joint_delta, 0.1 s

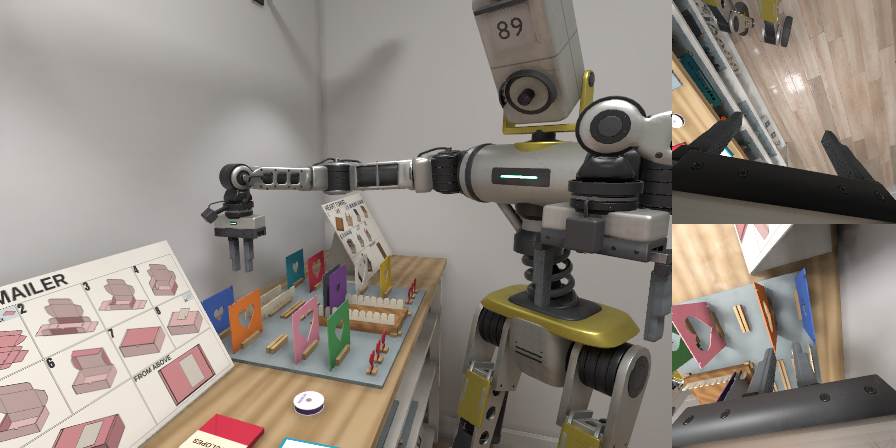R joints 82 60 -78 70 -95 94 -27, 502 -443 181, 0 0 -100, 59 -80 0, 24. L joints 89 66 -73 131 -79 103 -114, 320 240 252, 0 0 -100, 0 100 0, 110. Torso joints 455. Base. Camera 812 460 441, -53 -83 -17, -84 54 -2

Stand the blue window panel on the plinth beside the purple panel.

R499444495362483477416500 B500500500
